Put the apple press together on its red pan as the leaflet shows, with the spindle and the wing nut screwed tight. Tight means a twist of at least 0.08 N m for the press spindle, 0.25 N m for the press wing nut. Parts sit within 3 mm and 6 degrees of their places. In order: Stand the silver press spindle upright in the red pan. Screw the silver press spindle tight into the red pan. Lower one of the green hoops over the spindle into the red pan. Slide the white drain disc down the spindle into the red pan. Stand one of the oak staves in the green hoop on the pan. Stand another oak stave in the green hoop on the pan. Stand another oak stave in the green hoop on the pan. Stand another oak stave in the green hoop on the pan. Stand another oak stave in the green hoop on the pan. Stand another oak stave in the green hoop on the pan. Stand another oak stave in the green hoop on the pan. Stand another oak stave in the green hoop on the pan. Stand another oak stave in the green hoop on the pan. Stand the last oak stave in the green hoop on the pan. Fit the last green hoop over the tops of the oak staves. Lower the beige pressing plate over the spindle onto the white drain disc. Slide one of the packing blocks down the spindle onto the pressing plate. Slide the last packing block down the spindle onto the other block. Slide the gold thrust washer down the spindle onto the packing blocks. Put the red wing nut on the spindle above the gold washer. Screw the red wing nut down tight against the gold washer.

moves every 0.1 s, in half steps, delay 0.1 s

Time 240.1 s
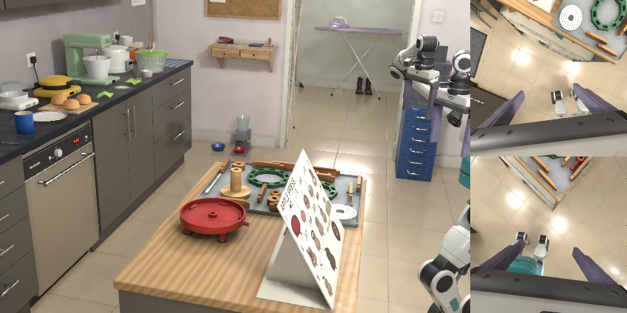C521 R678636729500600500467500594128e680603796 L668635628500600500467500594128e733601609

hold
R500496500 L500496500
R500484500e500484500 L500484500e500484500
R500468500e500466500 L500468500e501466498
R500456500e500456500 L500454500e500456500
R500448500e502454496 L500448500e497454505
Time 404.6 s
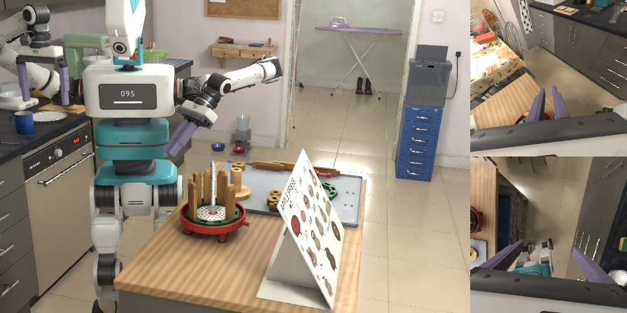C521 R348609651500600500405500531128e293573692 L445640616442570459442499581018e531592703

B500500425
B500500428
B500500433
B500500439
L502500501 B500500448
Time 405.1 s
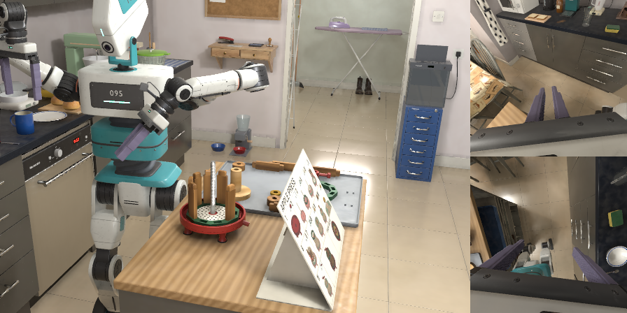C521 R328609667500600500415500553128e285573718 L413640609434570474463499593018e519592676

B500500460
B500500473
R503500499 L503500499 B500500486
R504500497 L504500500500498500500 B503500496
B510500500
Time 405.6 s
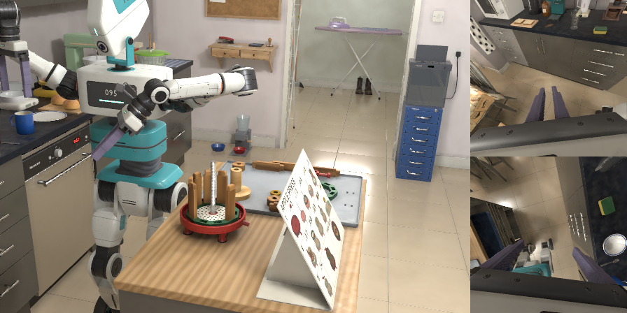C521 R320609676500600500422500563128e282573734 L398640609431570482474500597018e509592661

B520500501
B530500500
B539500500
B546500500
B553500500
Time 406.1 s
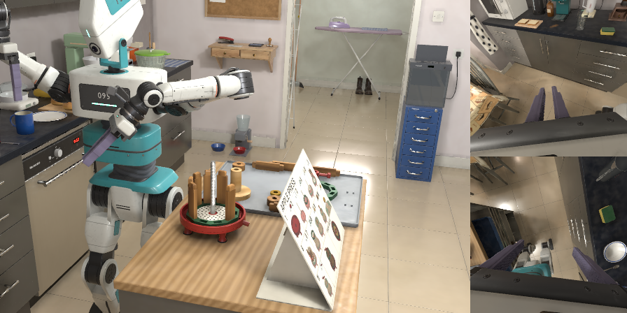C521 R315609659500600500422500562128e277572717 L394639593432570481473500596018e504592645

B559500500
B564500500
B567500500
B568500499
B568500500
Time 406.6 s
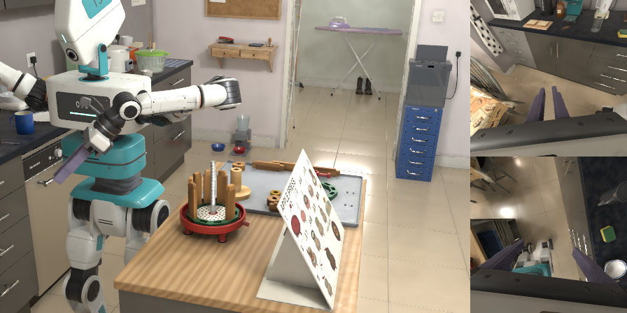C521 R305609630500600500422500562128e268572691 L383640563432571481473500596018e495592619

B566500500
B563500500
B559500500
B554500500
B547500500
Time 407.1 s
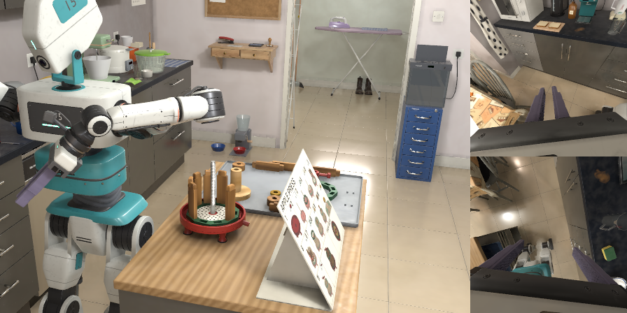C521 R294610597500600500422500562128e257572657 L372640530432571481473499596018e484592585

B539500500
B530500500
B521500500
B511500500
B503500502
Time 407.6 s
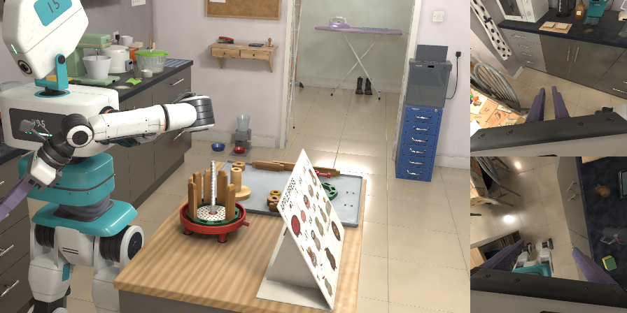C521 R288610580500600500422500562128e250572638 L367640513432571481473499596018e477592566

B499500507
B499500514
B500500522
B501500530
R501500498 L503500499 B501500537
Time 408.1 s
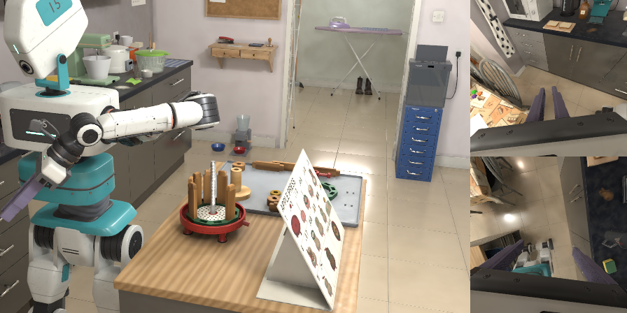C521 R292610575500600500418500557128e251572630 L375640514433571477467500594018e482592573

B500500544
B500500550
B500500556
B500500562
B500500567
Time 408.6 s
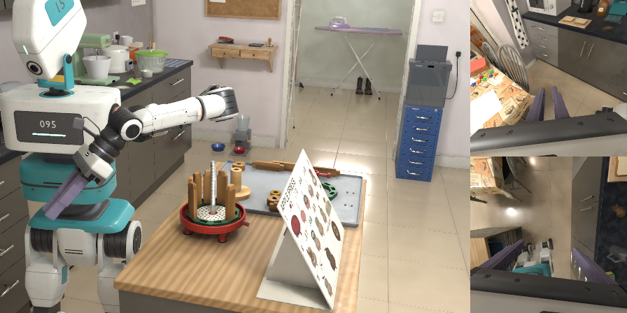C521 R306609562500600500409500542128e255572612 L399640516438570466451500587018e492592590

L502500501 B500500571
R501500498 B500500575
B500500578
B500500580
B500500582
